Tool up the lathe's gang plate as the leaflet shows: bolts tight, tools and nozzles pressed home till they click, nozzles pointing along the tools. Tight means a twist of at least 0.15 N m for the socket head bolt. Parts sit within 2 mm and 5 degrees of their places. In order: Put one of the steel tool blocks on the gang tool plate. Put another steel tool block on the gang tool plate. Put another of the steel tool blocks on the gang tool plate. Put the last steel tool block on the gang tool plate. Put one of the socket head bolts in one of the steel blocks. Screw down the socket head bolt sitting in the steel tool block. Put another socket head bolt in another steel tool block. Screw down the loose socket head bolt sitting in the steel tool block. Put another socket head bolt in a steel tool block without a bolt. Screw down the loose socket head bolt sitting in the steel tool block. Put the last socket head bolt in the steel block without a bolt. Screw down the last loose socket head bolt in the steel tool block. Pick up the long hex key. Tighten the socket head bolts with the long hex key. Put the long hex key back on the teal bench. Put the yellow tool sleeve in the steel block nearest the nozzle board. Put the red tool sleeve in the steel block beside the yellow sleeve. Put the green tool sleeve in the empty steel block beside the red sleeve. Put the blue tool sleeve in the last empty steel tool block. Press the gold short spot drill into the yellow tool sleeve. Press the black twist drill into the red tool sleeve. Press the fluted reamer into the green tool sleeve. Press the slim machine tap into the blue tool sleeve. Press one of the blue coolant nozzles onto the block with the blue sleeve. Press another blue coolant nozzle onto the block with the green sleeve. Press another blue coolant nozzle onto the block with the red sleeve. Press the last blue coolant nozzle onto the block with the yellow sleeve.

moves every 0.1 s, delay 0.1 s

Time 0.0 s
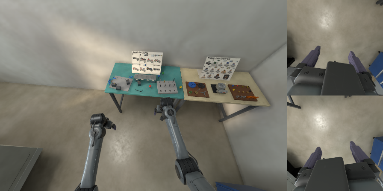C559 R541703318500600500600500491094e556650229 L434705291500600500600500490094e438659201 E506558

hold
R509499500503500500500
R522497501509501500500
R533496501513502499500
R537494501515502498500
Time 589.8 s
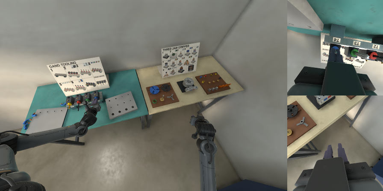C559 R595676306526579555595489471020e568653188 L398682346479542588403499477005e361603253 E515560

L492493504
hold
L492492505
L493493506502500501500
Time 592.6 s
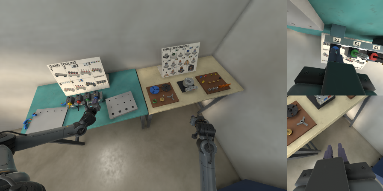C559 R595676306526579555595489471020e568653188 L398682346481542589402502479005e360602253 E515560

L498497507
L498497506
hold
L499497506501501499500
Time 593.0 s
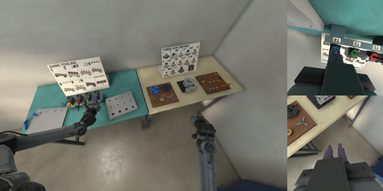C559 R595676306526579555595489471020e568653188 L398682346481541589402502479005e361603252 E515560

L500496505
L500496505501501500500
L501496505
L502496506
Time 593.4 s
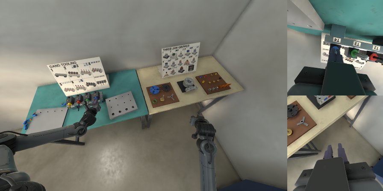C559 R595676306526579555595489471020e568653188 L398682346481542589402502478005e361603252 E515560

L503496506
L504496506
L505497507
L506497507
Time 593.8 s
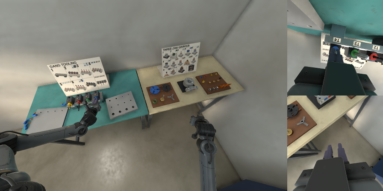C559 R595676306526579555595489471020e568653188 L398682346480542589403502477005e361603253 E515560

L507498507
L508498507
L507499506
L504498506501502499500
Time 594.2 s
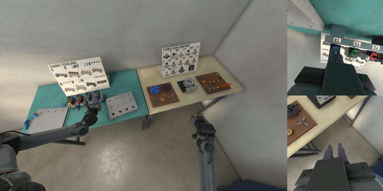C559 R595677306526579555595489471020e568653188 L399682346479541589403501476005e362604253 E515560

L503498505501501499500
hold
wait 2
L504499504
L506500503
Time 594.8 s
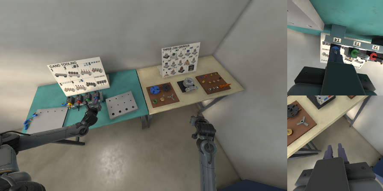C559 R595676306526579555595489471020e568653188 L398682346478541588403501476005e362604253 E515560

L506501502
L506503503
L506504503
hold
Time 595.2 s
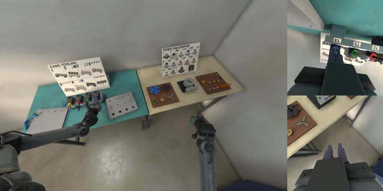C559 R595676306526579556595489471020e568653188 L399682346478540589403502475005e362606253 E515560

L504502503499503500500
L503500503499503501500
L502499502499502501500
L501497502500502501500
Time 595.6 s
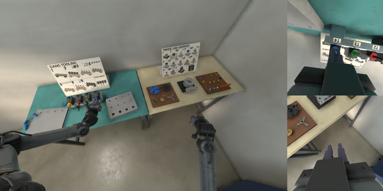C559 R595676306526579556595489471020e568653188 L399682346478541589403500476005e362605253 E515560

L500497502
L499496503
hold
L499497504
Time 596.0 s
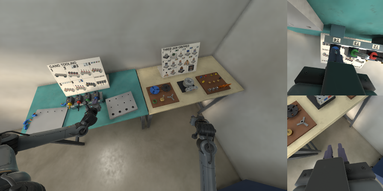C559 R595676306526579556595489471020e568653188 L398682346479542588403499477005e361604253 E515560

L498497504
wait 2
L497498505
L496498504
L495498504501500501500
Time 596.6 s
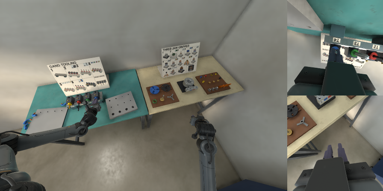C559 R595676306526579555595489471020e568653188 L398682346479541589403500477005e361604253 E515560

hold
L494498503
L493498503
L492497503
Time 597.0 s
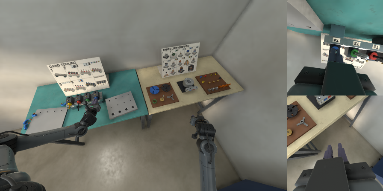C559 R595676306526579556595489471020e568653188 L398682346480542589402500478005e361603252 E515560

L491497503
L490496502
L489496502
L489495502
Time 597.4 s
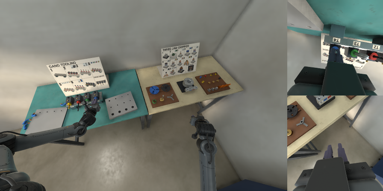C559 R595676306526579556595489471020e568653188 L397682346481542589402500479005e360603252 E515560

L490495502502498501500
L492495501502498499500
L494496501503499498500
L496497502503499499500
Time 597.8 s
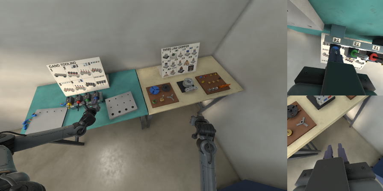C559 R595676306526579556595489471020e568653188 L398682346481542589402503478005e360602252 E515560

L496497504502499499500
L495497504502499498500
L496497504
L497497505501499499500
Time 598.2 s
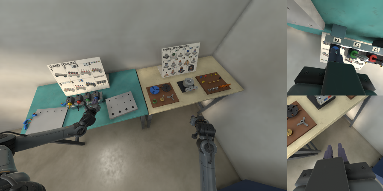C559 R595676306526579556595489471020e568653188 L398682346482541589403506478005e360603252 E515560

hold
L498497505502500499500
hold
L498496505
